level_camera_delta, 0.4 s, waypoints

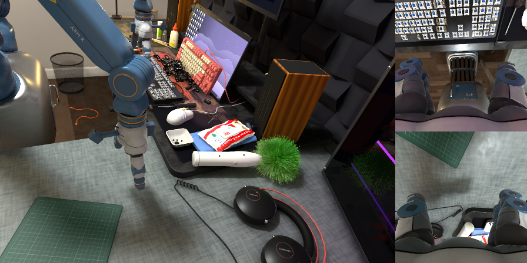R -85 463 467, 0 100 0, -43 0 90, 115, tips 0 -72 116, 15 70 117, -15 70 117. L -150 407 1006, 0 100 0, 43 0 -90, 115, tips 0 72 116, 15 -71 117, -15 -71 117. Camera 583, 10 60 79, 99 -16 0

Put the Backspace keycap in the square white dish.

R500504509500505500500t500502500i500497500m500497500 L492502511500500500500
